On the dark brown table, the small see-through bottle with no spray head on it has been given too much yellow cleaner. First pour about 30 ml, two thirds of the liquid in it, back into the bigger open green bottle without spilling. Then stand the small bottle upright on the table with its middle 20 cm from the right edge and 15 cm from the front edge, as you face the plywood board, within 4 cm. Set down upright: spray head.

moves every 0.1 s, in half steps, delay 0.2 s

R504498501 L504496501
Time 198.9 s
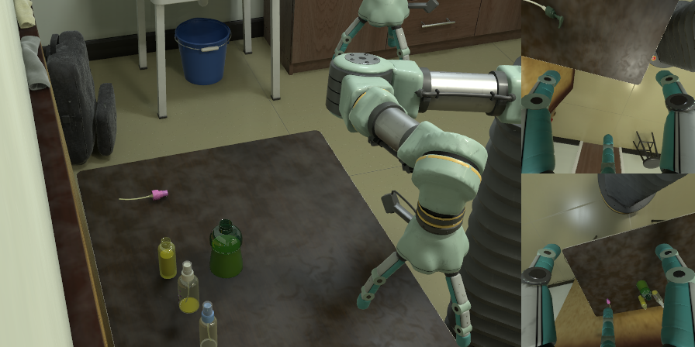C538 R562700591500600500454500411142t500418647i571541647m429541647e605648646 L559709440500600500546500589142t500582647i571459647m429459647e541662506

hold
L503496500
L501492498497502500500
L500490497494504501500
L496486495493506500500
L495482494493506500500e499518509
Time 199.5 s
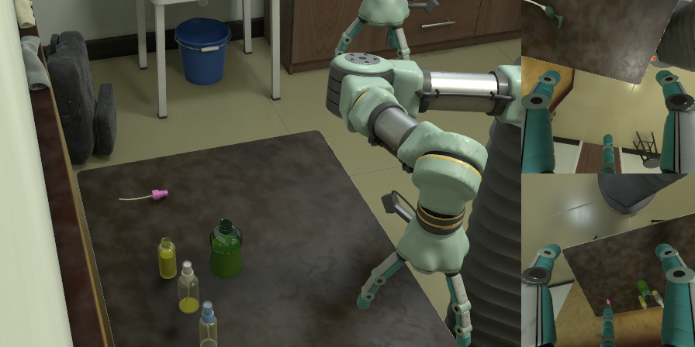C538 R562700591500600500454500411142t500418647i571541647m429541647e605648646 L559708440500600500546500589142t500582647i571459647m429459647e541662506

L492476494490508500500e500520507
L490472493487510501500e499524512
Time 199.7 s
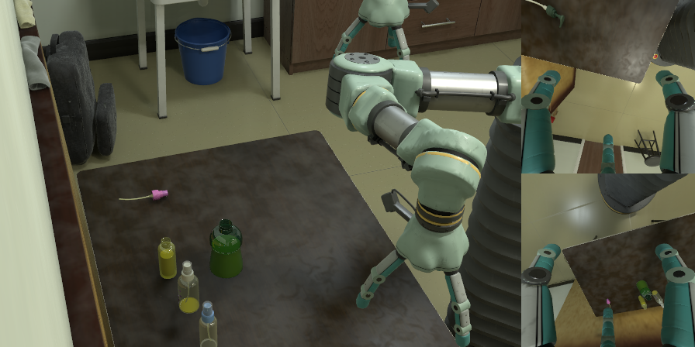C538 R562700591500600500454500411142t500418647i571541647m429541647e605648646 L559708440500600498548502588142t500582647i571459647m429459647e541662507

L489470492486512500500e500524514
L486466492483514500500e501524513
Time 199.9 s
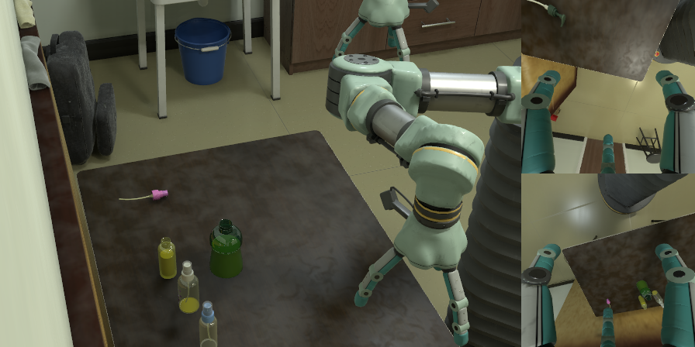C538 R562700591500600500454500411142t500418647i571541647m429541647e605648646 L558707439500600496549503587142t500582647i571459647m429459647e541663507

L483462493481514499500e500528517
L479458495478516499500e501530520
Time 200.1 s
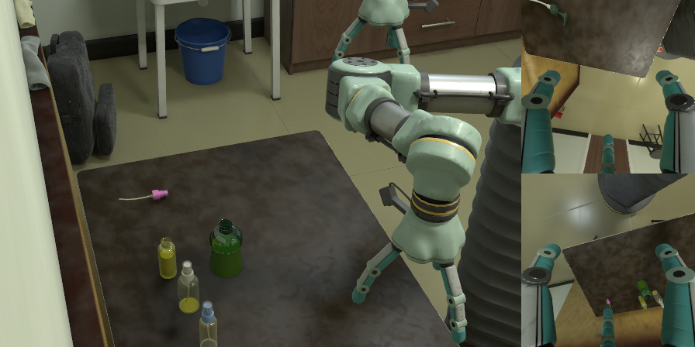C538 R562700591500600500454500411142t500418647i571541647m429541647e605648646 L557704438500600492552507585142t500582647i571459647m429459647e541664508

L476454496477518498500e502528518
L471452499477522498500e502534518
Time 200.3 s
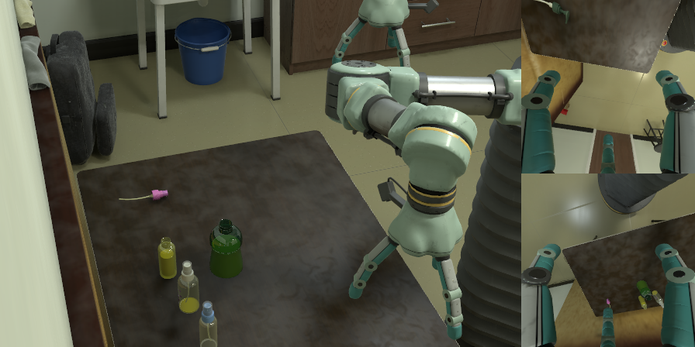C538 R562700591500600500454500411142t500418647i571541647m429541647e605648646 L556701437500599487555511582142t500582647i571459647m429459647e541666509

L469448503475524497500e503534517
L465448508473528496500e504538522
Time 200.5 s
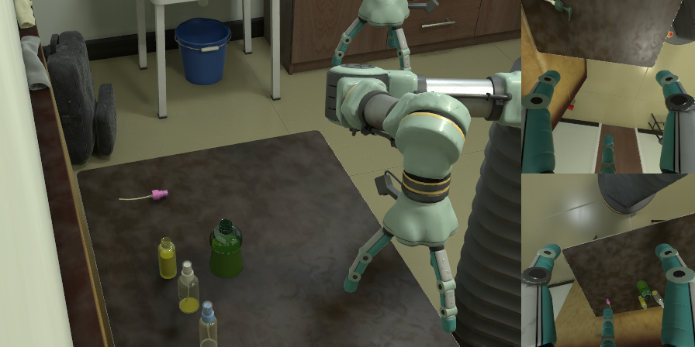C538 R562700591500600500454500411142t500418647i571541647m429541647e605649646 L554699437500598482558515580142t500582647i571459647m429459647e541668510

L459446513472530495500e505542521
L455444519469532495500e506544526
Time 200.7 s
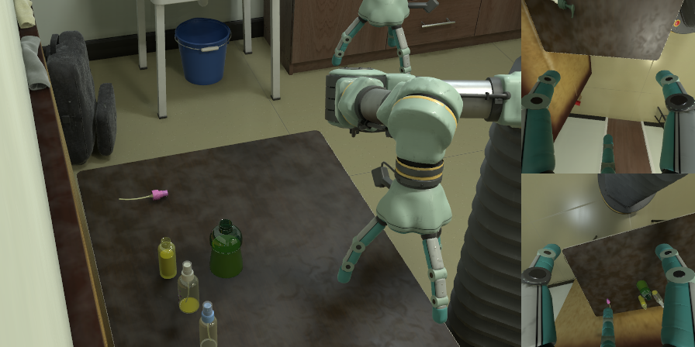C538 R562699591500600500454500411142t500418647i571541647m429541647e605648646 L551694436499597474564521574142t500582647i571459647m429459647e541671511

L452444527469534493500e507550525
L448444537467536491500e509552529
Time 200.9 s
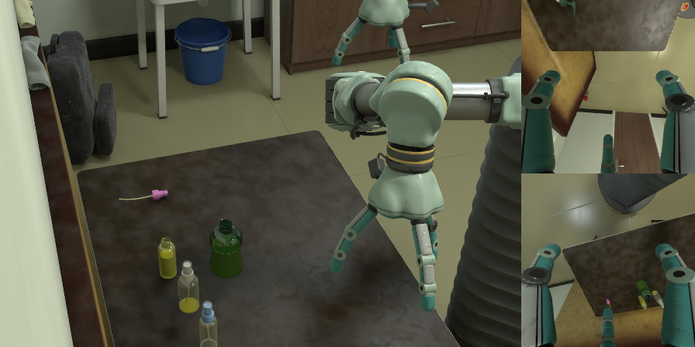C538 R562700591500600500454500411142t500418647i571541647m429541647e605648646 L547690437498594467570525566142t500582647i571459647m429459647e542673513

L442444545465538490500e511554522
L438448554464542489500e514558529
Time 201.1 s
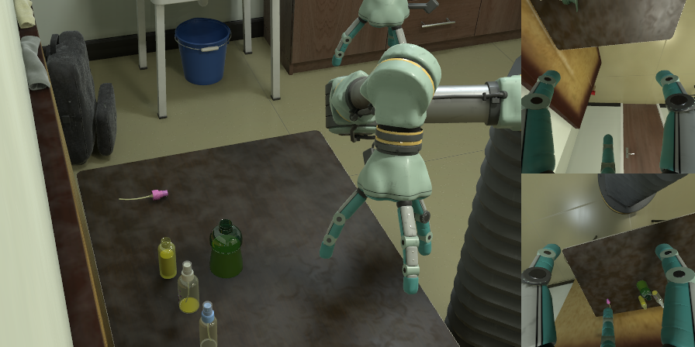C538 R562700591500600500454500411142t500418647i571541647m429541647e605648646 L543685438496591459577529557142t500582647i571459647m429459647e542677515

L434454566463544486500e516560526
L432460579463548484500e519564528
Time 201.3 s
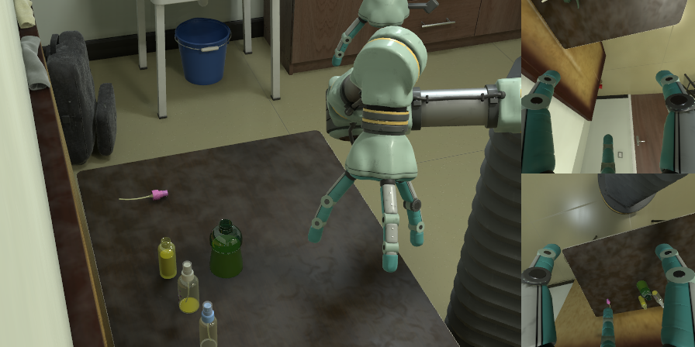C538 R562700591500600500454500411142t500418647i571541647m429541647e605648646 L540682441495588453581531549142t500582647i571459647m429459647e543681517

L430466590461550482500e522566525
L429474602461552480500e525568527
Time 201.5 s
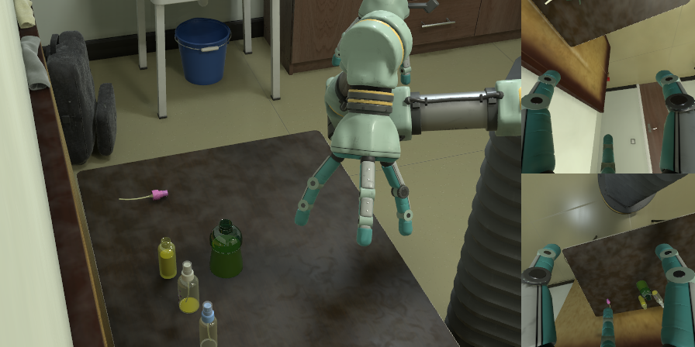C538 R562700591500600500454500411142t500418647i571541647m429541647e605648646 L533677446490581443589533532142t500582647i571459647m429459647e544685520

L430486614460554477500e528570527
L430496627460556477500e530568526
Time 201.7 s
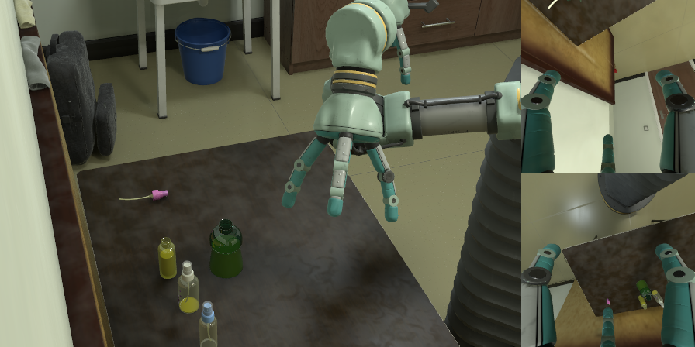C538 R562700591500600500454500411142t500418647i571541647m429541647e605648646 L527674453486575436594531516142t500582647i571459647m429459647e545690522

L434506637460558474500e533570523
L440510638457558475500e533566519
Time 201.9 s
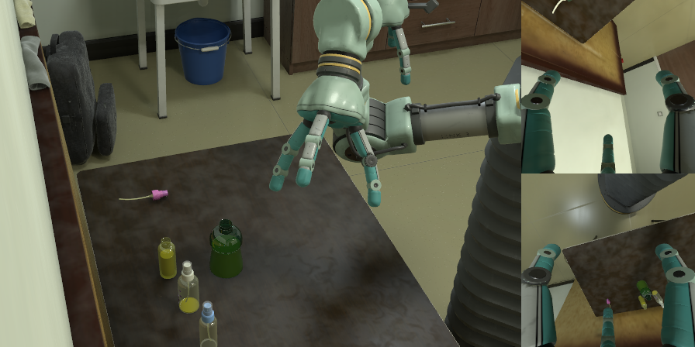C538 R562700591500600500454500411142t500418647i571541647m429541647e605648646 L520672461481569430597525498142t500582647i571459647m429459647e548695524

L443510634456554476500e528558505
L447502621452550481500e520546489
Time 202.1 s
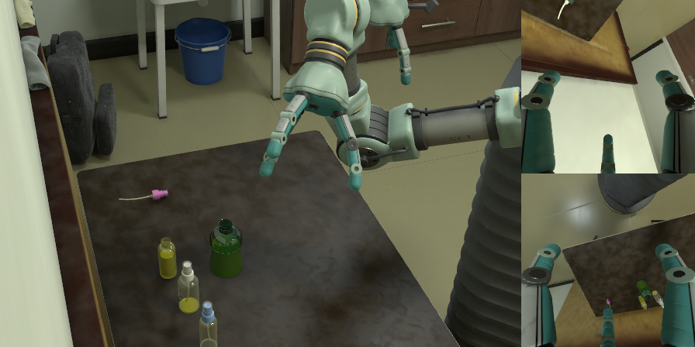C538 R562700591500600500454500411142t500418647i571541647m429541647e605648646 L514672472474562426597517480142t500582647i571459647m429459647e550701526

L449490604452546486500e509532470
L451480588448542488500
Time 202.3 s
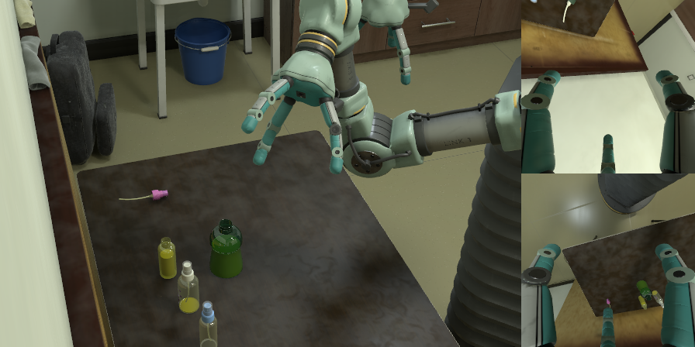C538 R562700591500600500454500411142t500418647i571541647m429541647e605648646 L509673483466555423593506464142t500582647i571459647m429459647e553706528

L452478576446538489500
L453486570443534487500
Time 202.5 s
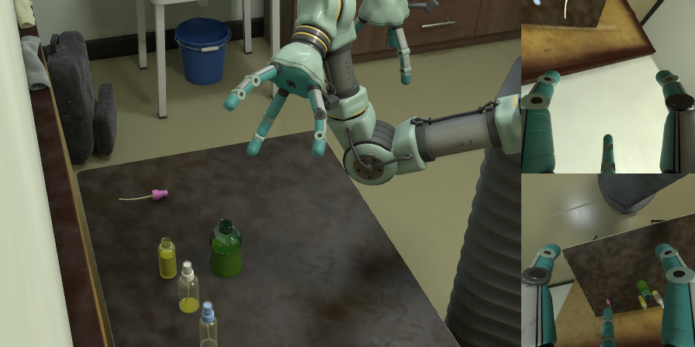C538 R562700591500600500454500411142t500418647i571541647m429541647e605648646 L504673492459546421587496452142t500582647i571459647m429459647e554709526

L456502567442532486500
L458520563439530482500
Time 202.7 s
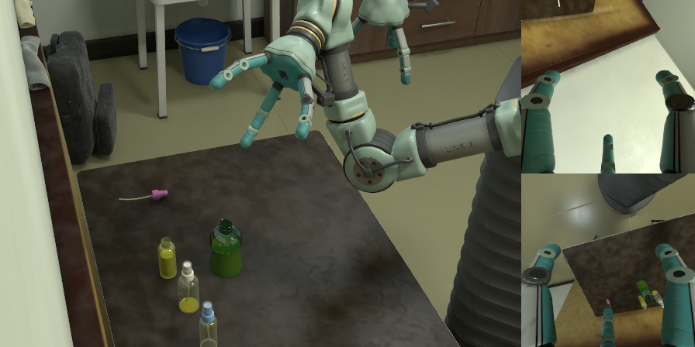C538 R562700591500600500454500411142t500418647i571541647m429541647e605648646 L499671499451535420581485444142t500582647i571459647m429459647e554710522

L460540557440528478500
L462558547439524472500
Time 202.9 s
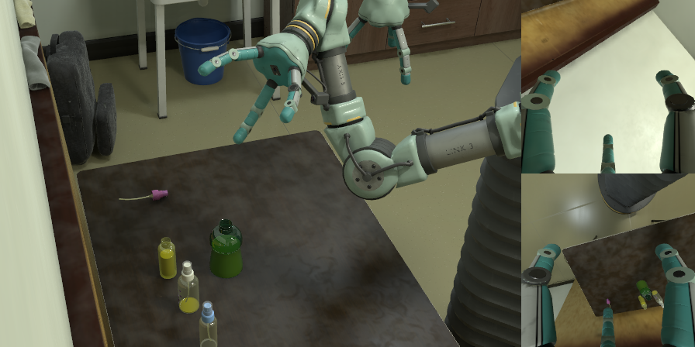C538 R562700591500600500454500411142t500418647i571541647m429541647e605648646 L495670504445524420575473440142t500582647i571459647m429459647e553711517

L466576535439520469500e496492419
L472594519438518466500e496490414
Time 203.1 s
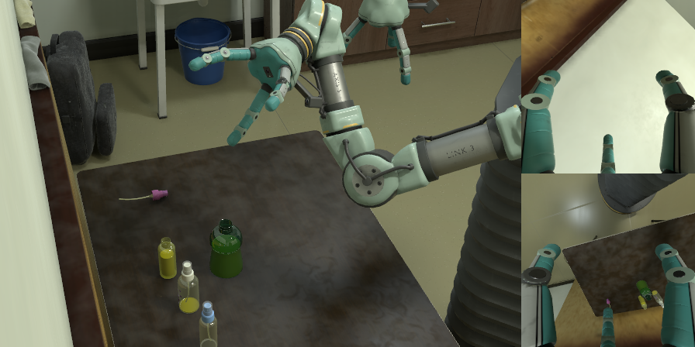C538 R562700591500600500454500411142t500418647i571541647m429541647e605648646 L491672509440514421568458440142t500582647i571459647m429459647e553711511

L476610500436514462500e500488412
L482624480437510458500e504488415
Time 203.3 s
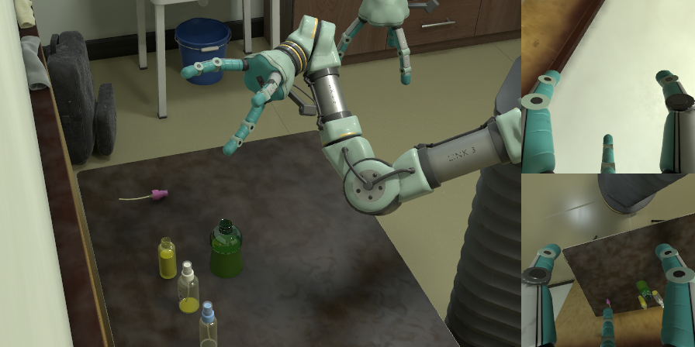C538 R562700591500600500454500411142t500418647i571541647m429541647e605648646 L488678513436506423561442445142t500582647i571459647m429459647e553711505

L489628453434504459500e508486413
L500602420421496469500e513482402
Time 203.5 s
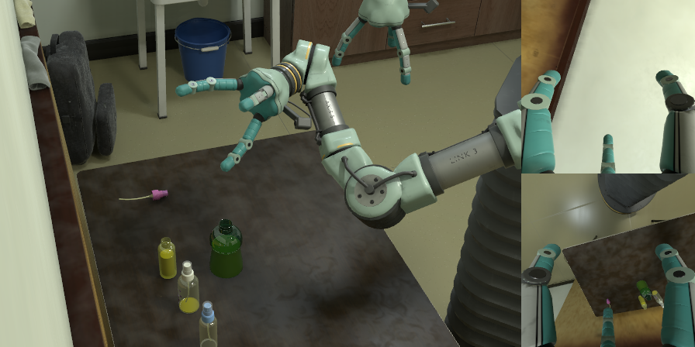C538 R562700591500600500454500411142t500418647i571541647m429541647e605648646 L485686514433499426552428454142t500582647i571459647m429459647e553711498

L514526393401492499500e519476382
L534434402389492532500
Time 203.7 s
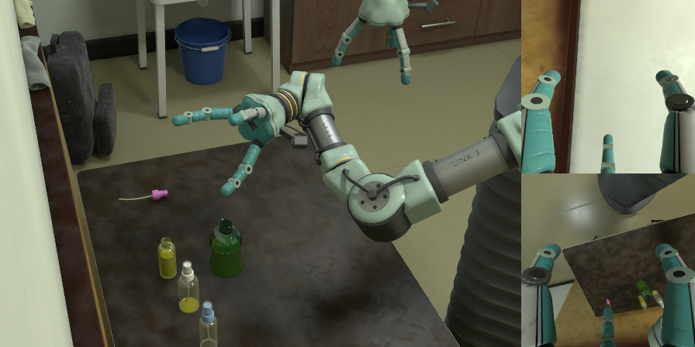C538 R562700591500600500454500411142t500418647i571541647m429541647e605648646 L483697511431493428542415468142t500582647i571459647m429459647e554710491

L559368436387498557500
L586348485389502568500
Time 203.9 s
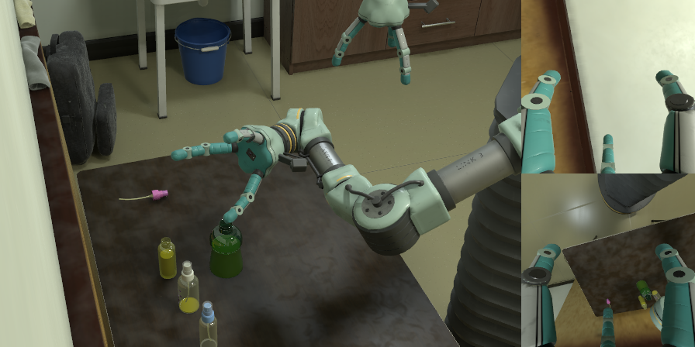C538 R562700591500600500454500411142t500418647i571541647m429541647e605648646 L484703503432479430537408491142t500582647i571459647m429459647e555709481

R503496502 L609360522391504572500
L628388551390504574500
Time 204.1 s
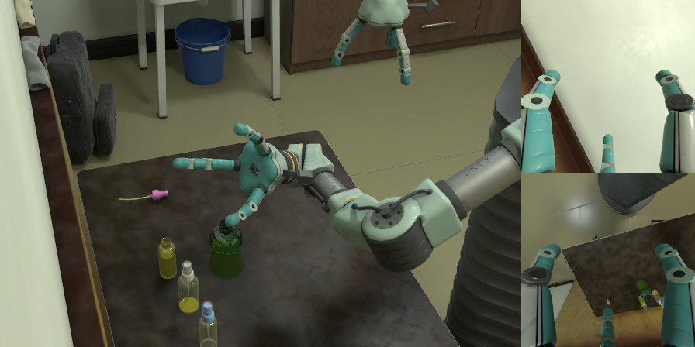C538 R562700591500600500454500411142t500418647i571541647m429541647e605648646 L487693496437449441549416521142t500582647i571459647m429459647e558707471

L641422567391504575500
L649462577392504574500
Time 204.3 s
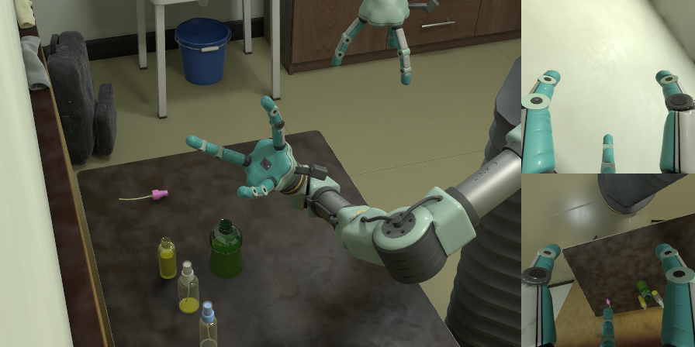C538 R562700591500600500454500411142t500418647i571541647m429541647e605648646 L495680497449423462564437543142t500582647i571459647m429459647e561703462

L647500586394504575500
L632534595397504577500
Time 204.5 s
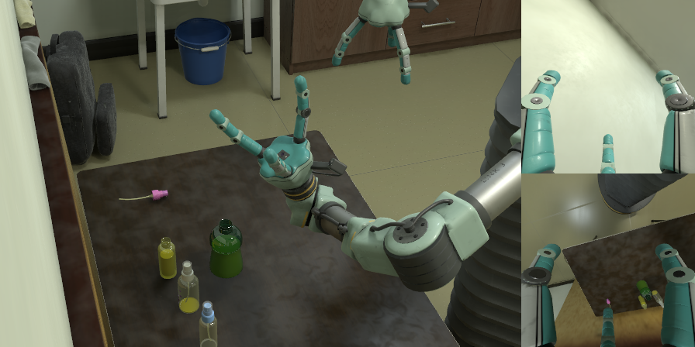C538 R562699591500600500454500411142t500418647i571541647m429541647e605648646 L506672502466407489574466558142t500582647i571459647m429459647e564700455

L595562608405502580500
L544574621416502578500
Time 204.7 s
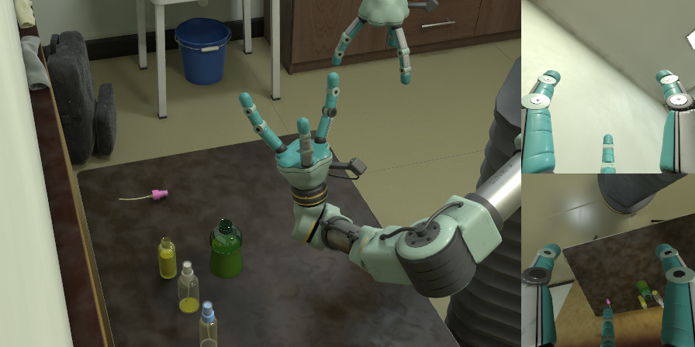C538 R561700591500600500454500411142t500418647i571541647m429541647e605648646 L518670510485403518579499562142t500582647i571459647m429459647e567696450

L497570630431500574500e443500575
L463558633440500568500e430494597
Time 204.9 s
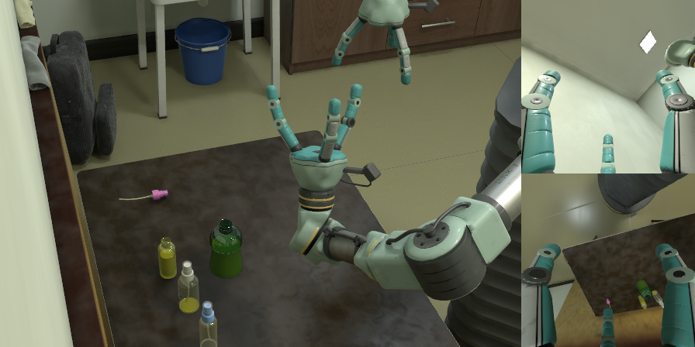C538 R562699591500600500454500411142t500418647i571541647m429541647e605648646 L528675518506410544576533557142t500582647i571459647m429459647e568694447

L447548631444496566500e425482606
L440538624445492571500e431472605
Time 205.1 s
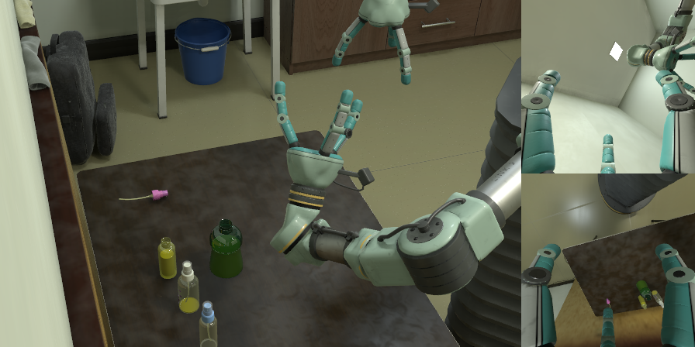C538 R562699591500600500454500411142t500418647i571541647m429541647e605648646 L530682529523425562566559547142t500582647i571459647m429459647e564694451

L447530600450486585500e440456590
L466526566463486601500
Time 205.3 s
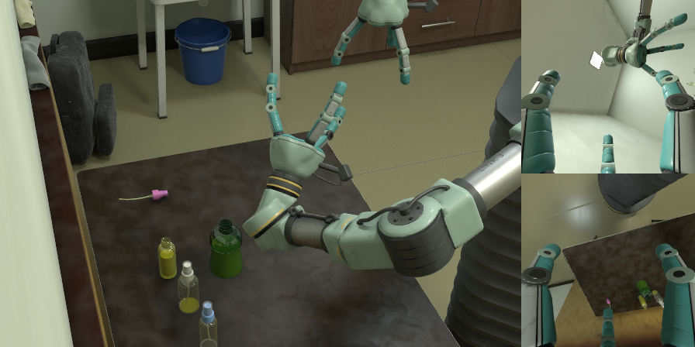C538 R561700592500600500454500411142t500418647i571541647m429541647e605648646 L526687540536441572553576536142t500582647i571459647m429459647e558693460

L489528534477490613500
L511534512488502621500
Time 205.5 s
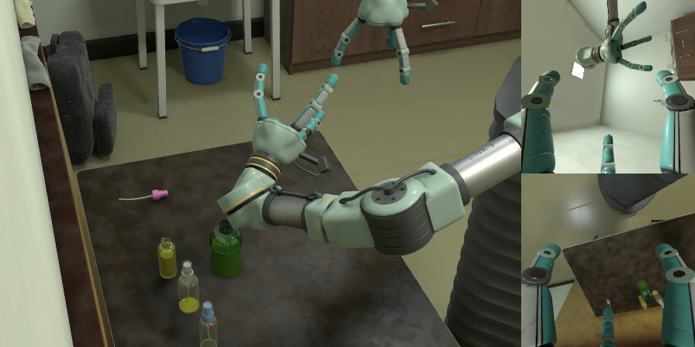C538 R561700592500600500454500411142t500418647i571541647m429541647e605648646 L521691550544461581534590525142t500582647i571459647m429459647e553691467

L524540500494514623500
L528548495497524623500
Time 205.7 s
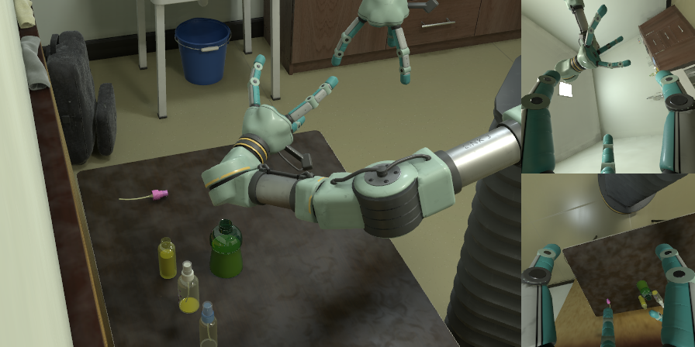C538 R561699591500600500454500411142t500418647i571541647m429541647e605648646 L519694554550482585504598518142t500582647i571459647m429459647e550686471

L523552492498534621500
L515552489501542618500
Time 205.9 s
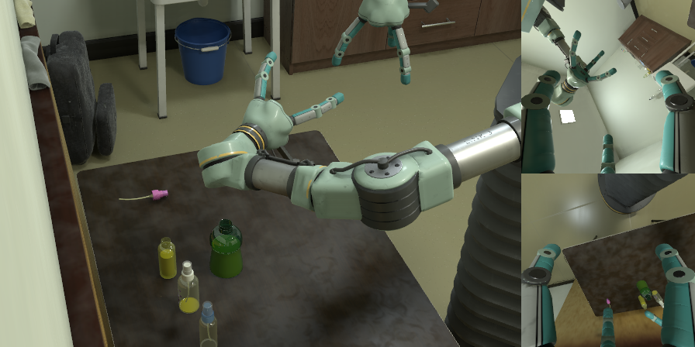C538 R562699591500600500454500411142t500418647i571541647m429541647e605648646 L521698554555502584471594516142t500582647i571459647m429459647e550683470

L504550483500548615500
L492546480501552610500
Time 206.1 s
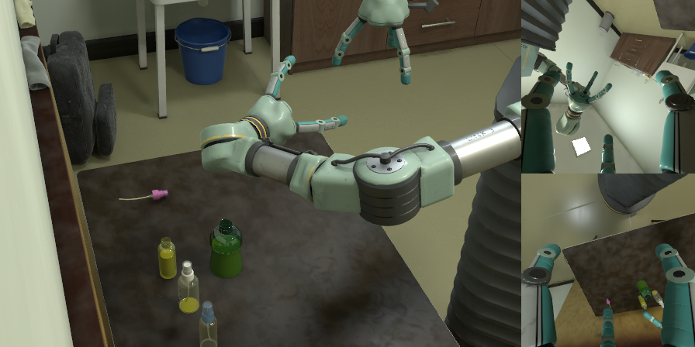C538 R562699591500600500454500411142t500418647i571541647m429541647e605648646 L523703553557522579442579519142t500582647i571459647m429459647e549680470

L481538475499554606500e497476505
L472530473497558603500
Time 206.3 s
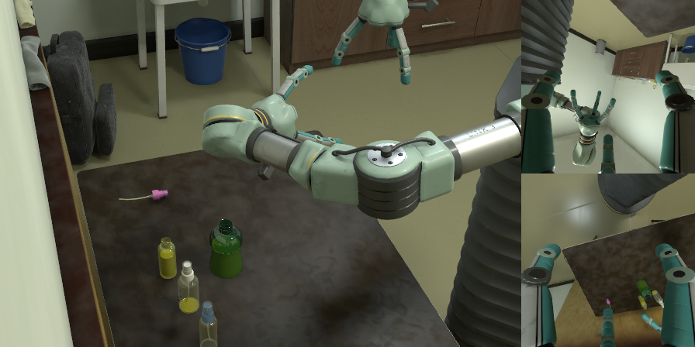C538 R561700591500600500454500411142t500418647i571541647m429541647e605648646 L524708552556541572423557528142t500582647i571459647m429459647e549677470

L465522470494560599500
L457516470493562593500e495474507
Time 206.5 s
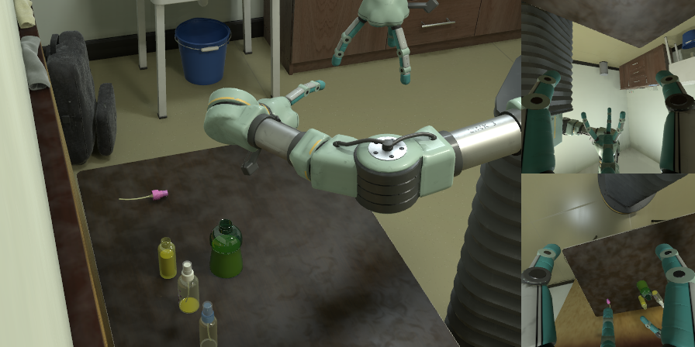C538 R561700591500600500454500411142t500418647i571541647m429541647e605648646 L522713550551557564414532540142t500582647i571459647m429459647e549674470

L450508470490562588500e494474508
Re498504496 L447504470486564583500e497478508
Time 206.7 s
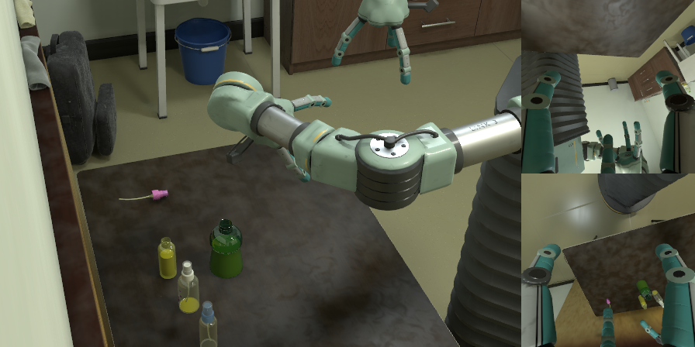C538 R561699591500600500454500411142t500418647i571541647m429541647e605648646 L519716547543572555416508554142t500582647i571459647m429459647e549672470

L447500470482564578500e496476509
L450498470479564571500e494478508
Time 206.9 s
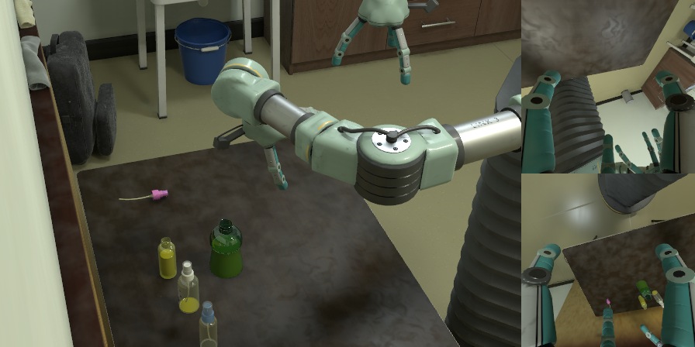C538 R562700591500600500454500411142t500418647i571541647m429541647e605648646 L514717544532582547427490568142t500582647i571459647m429459647e549670469

L455498471477564564500
L459502471471564558500
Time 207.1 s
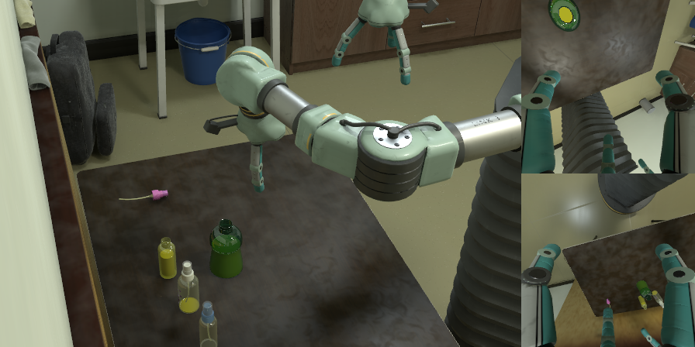C538 R561699591500600500454500411142t500418647i571541647m429541647e605648646 L509718541520590538445478580142t500582647i571459647m429459647e548668470

L462502474469562551500
L467504474468560546500
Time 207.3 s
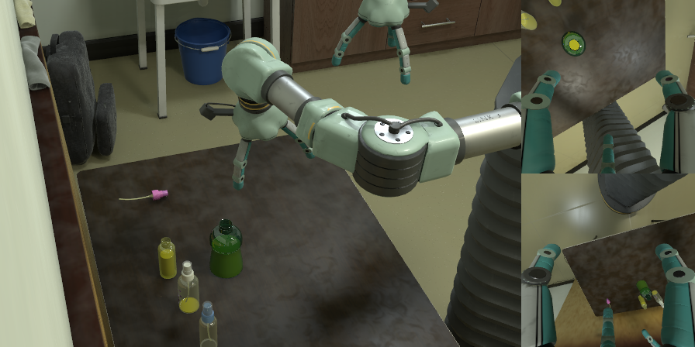C538 R561699591500600500454500411142t500418647i571541647m429541647e605648646 L505718539509595530464475590142t500582647i571459647m429459647e548666470

L471504475467558540500
L474504474466556535500
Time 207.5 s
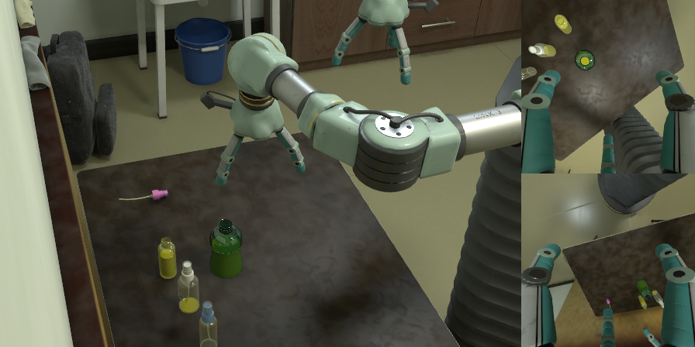C538 R561699591500600500454500411142t500418647i571541647m429541647e605648646 L501719536498598521485479597142t500582647i571459647m429459647e548664470

L477504477465554532500
L479502478466550528500
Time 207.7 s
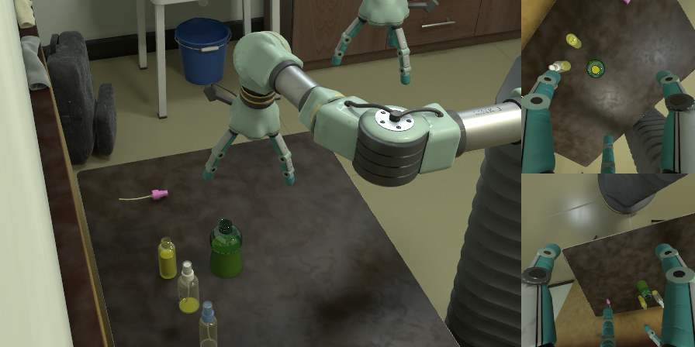C538 R561700591500600500454500411142t500418647i571541647m429541647e605648646 L498719534489599513503487599142t500582647i571459647m429459647e548663470

L481500482468546524500
L484498484471542521500
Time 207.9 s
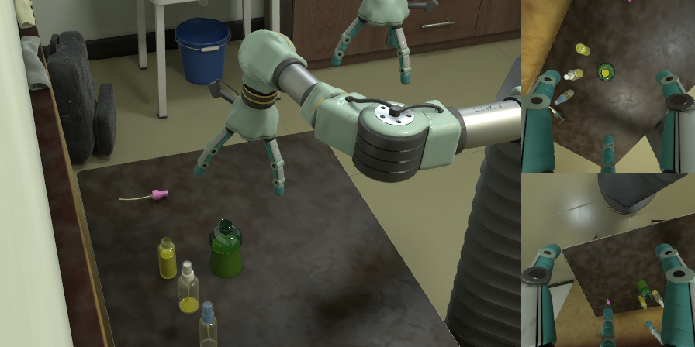C538 R561700591500600500454500411142t500418647i571541647m429541647e605648646 L495720531482598506519498598142t500582647i571459647m429459647e548661471

L486496485473538518500
L488496486474534516500
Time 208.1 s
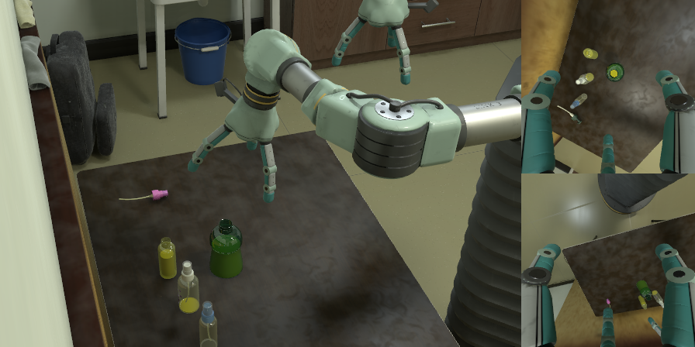C538 R561700591500600500454500411142t500418647i571541647m429541647e605648646 L493720529475597500532509594142t500582647i571459647m429459647e548660471

L489494488476530513500
L491494491479528512500
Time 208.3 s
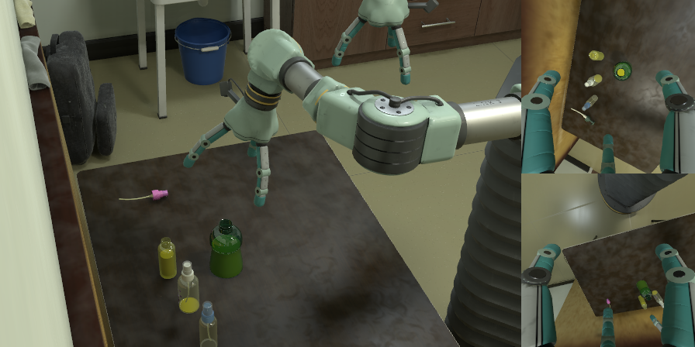C538 R561700591500600500454500411142t500418647i571541647m429541647e605648646 L491720528470595495542518589142t500582647i571459647m429459647e548659471

L493494493483524510500
L495494494486520510500
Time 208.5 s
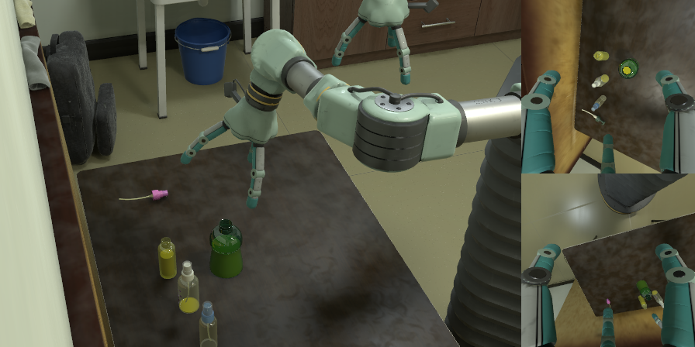C538 R561699591500600500454500411142t500418647i571541647m429541647e605648646 L490720527465593491549526583142t500582647i571459647m429459647e548658472

L496494495488514506500
L498494496492510504500
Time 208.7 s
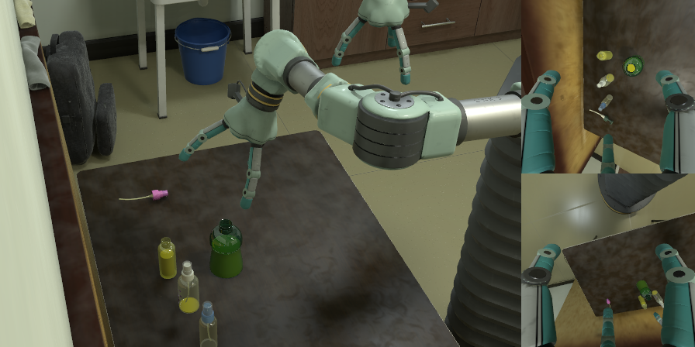C538 R561699591500600500454500411142t500418647i571541647m429541647e605648646 L489720526462592489554532578142t500582647i571459647m429459647e548657472

L501496498493506503500
hold
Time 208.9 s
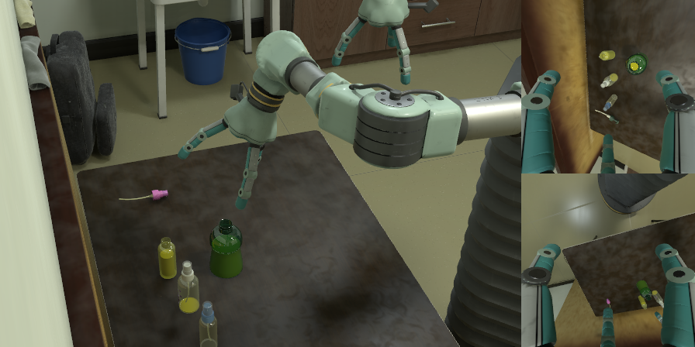C538 R561699591500600500454500411142t500418647i571541647m429541647e605648646 L488720525459591488557536574142t500582647i571459647m429459647e548657472

hold
hold
